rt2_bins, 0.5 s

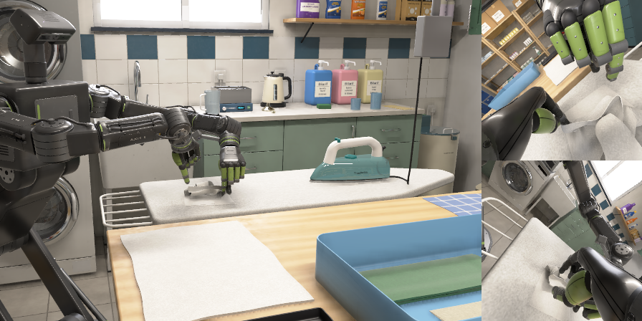R 497 97 79, 9 23 -97, -56 82 14, 17, tips 15 25 124, 16 69 125, 6 44 74, -10 40 66, -21 39 60. L 594 162 29, 11 -22 -97, -53 81 -24, 0, tips 7 -53 120, 20 -33 118, 7 -46 62, -10 -43 56, -22 -42 51. Camera 1248 -1046 462, -44 87 -24, 89 45 1

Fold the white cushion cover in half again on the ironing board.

0 124 153 102 121 116 158 211 128 128 128 128 128 128 128 128 128 128 128 128 128 128 128 128 128 128 128 128 128 255 128 128 128 128 128 128 128 128 128 128 128 128 128 128 128
